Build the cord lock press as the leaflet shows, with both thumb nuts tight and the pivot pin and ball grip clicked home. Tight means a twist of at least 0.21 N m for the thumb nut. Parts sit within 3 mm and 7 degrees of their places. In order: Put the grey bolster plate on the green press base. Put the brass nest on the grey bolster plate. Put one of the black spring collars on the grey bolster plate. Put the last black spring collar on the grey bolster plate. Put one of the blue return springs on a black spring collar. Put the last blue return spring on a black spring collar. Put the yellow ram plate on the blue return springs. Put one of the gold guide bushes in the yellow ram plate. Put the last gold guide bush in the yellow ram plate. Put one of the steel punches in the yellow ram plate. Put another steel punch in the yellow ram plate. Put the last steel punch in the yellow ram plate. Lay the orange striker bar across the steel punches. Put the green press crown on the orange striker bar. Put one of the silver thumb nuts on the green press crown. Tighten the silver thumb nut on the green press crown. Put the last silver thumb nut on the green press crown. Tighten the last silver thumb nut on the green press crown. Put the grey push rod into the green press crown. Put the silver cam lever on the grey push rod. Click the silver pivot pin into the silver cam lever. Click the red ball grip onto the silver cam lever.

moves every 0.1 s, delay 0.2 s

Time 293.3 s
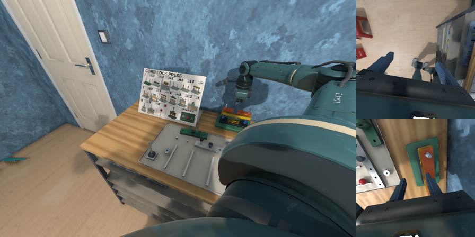C538 R577597392502600500537499593049e597526321 L388573241490599511563498577109e383535163 E458538

R458506492500498500500
R456507496500498500500
R456507496499498500500
R455507496499497501500
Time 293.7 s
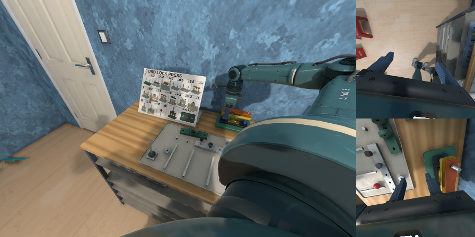C538 R562599385501600500535500594049e596528322 L388573241490599511563498577109e383535163 E458538

R454507497
R455507497500498500500
R458507496500498500500
R463506496500498500500
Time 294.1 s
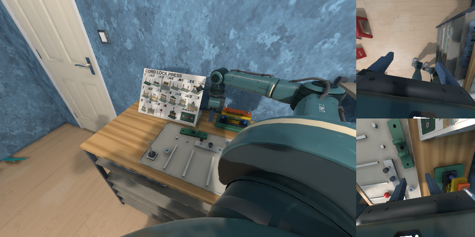C538 R541603384501600499532501595049e588550330 L388573241490599511563498577109e383535163 E458538

R470507497501498500500
R479510498
R487514499500499500500
R495517501
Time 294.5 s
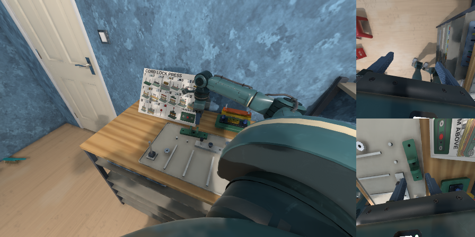C538 R527605382501600500529500596049e580560333 L388573241490599511563498577109e383535163 E458538

R499520501
R502519500
R501517500
R499515500
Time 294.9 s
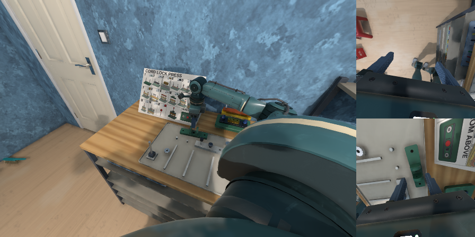C538 R525612383501600499529500596049e579563333 L388573241490599511563498577109e383535163 E458538

R499515500
R500514500
R501513500
R500512500
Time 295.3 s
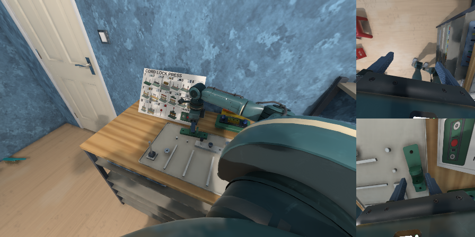C538 R525619382501600499529500596049e578565333 L388573241490599511563498577109e383535163 E458538

R499513500
R500511500
R500509500
hold
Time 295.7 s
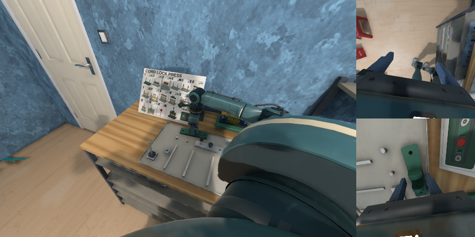C538 R524624383501600499529500596049e578567332 L388573241490599511563498577109e383535163 E458538

hold
hold
hold
hold
R500501500
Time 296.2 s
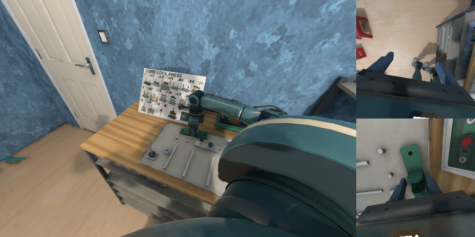C538 R524626383501600499529500596049e578568332 L388573241490599511563498577109e383535163 E458538

R501503500
R501505499
R500505499500500500503
R499505499
R500504499500500500497
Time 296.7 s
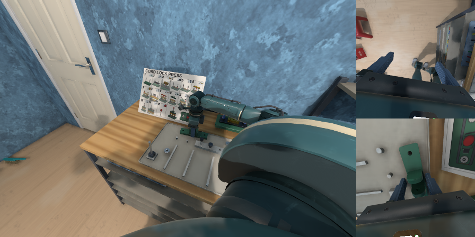C538 R525628382501600500529500596049e578568332 L388573241490599511563498577109e383535163 E458538

R500504498
R500503498
R499502499500500500507
R499502499499500500514
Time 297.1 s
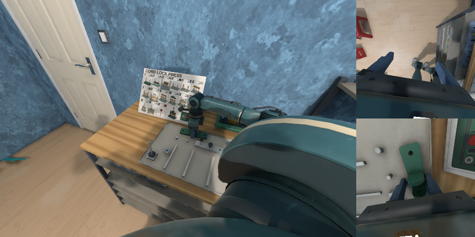C538 R525629382501600500529500596047e578568332 L388573241490599511563498577109e383535163 E458538

hold
R500500500500500500491
hold
hold
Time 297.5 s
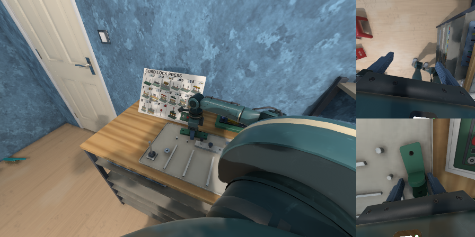C538 R524630382501600499529500596054e577569332 L388573241490599511563498577109e383535163 E458538

hold
hold
R500500500500500500460
R500500500500500500460
R500500499500500500460
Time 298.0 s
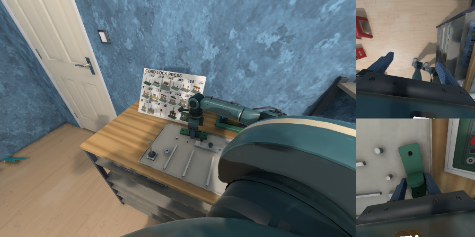C538 R524630382501600500529500596047e577569332 L388573241490599511563498577109e383535163 E458538

hold
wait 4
R500495499
R500489499
R500481501500500500500
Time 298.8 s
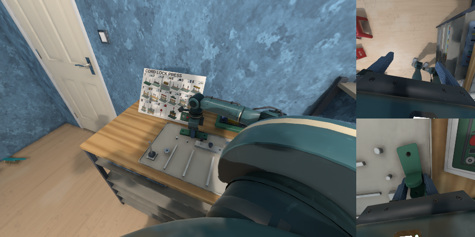C538 R525630382501600500529500596040e578569331 L388573241490599511563498577109e383535163 E458538

R499474501
R499466500
R500462501
R503459502
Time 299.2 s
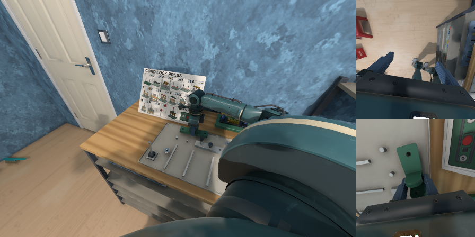C538 R525624382501600499529500596040e578567332 L388573241490599511563498577109e383535163 E458538

R509460503
R523466505500501500500
R536473507500502500500
R543479507500503500500
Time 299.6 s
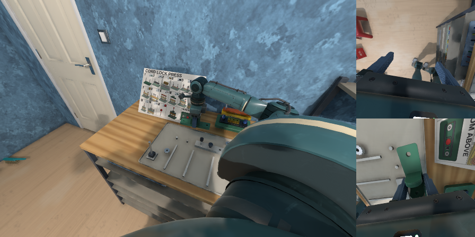C538 R527607383501600499529500596040e582559333 L388573241490599511563498577109e383535163 E458538

R544479508500503500500
R543479508
R543478508500502500500
R543477509500503500500
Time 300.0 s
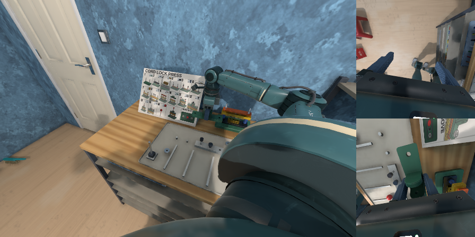C538 R542600385501600499532501595040e589548329 L388573241490599511563498577109e383535163 E458538

R543477509500503499500
R543479508501502499500
R541481509501502499500
R539487515
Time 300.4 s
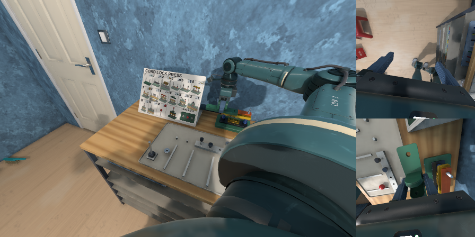C538 R563591390501600499535501593040e596529323 L388573241490599511563498577109e383535163 E458538

R534496520
R529502521
R524502519
R519501514
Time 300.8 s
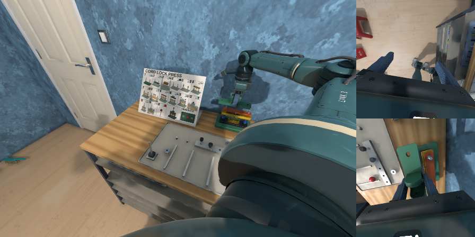C538 R577587395501600499537500593040e595530323 L388573241490599511563498577109e383535163 E458538

R514501511
R509502507
R504504504
R502505501e500499500
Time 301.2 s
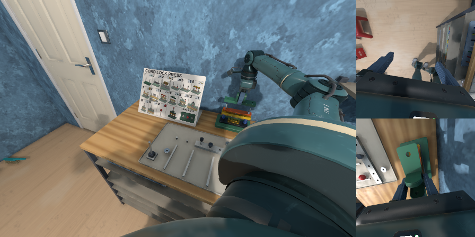C538 R586589402501600499537500593040e591545328 L388573241490599511563498577109e383535163 E458538

R500506500
R500505499
R499505499
hold
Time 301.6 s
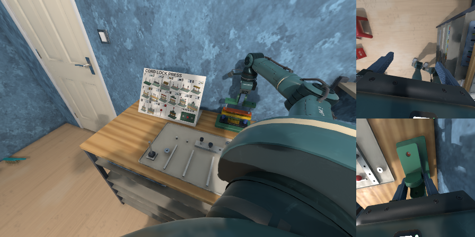C538 R587591403501600500537500593040e591545328 L388573241490599511563498577109e383535163 E458538

R500498499
R500497499
hold
hold
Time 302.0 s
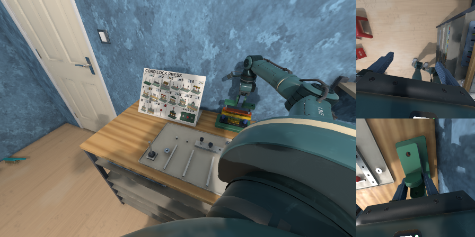C538 R587594403501600499537500593040e591545328 L388573241490599511563498577109e383535163 E458538

hold
R500497499500500501500
R500496499
R500496499
hold
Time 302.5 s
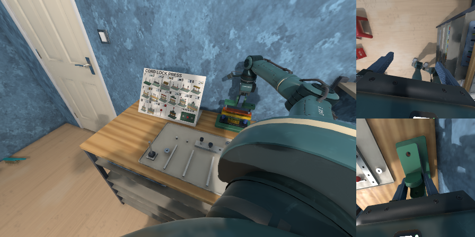C538 R587594403500600499537501593040e591545328 L388573241490599511563498577109e383535163 E458538

hold
R500499499
R500500499500500499500
R500501500
R500501500
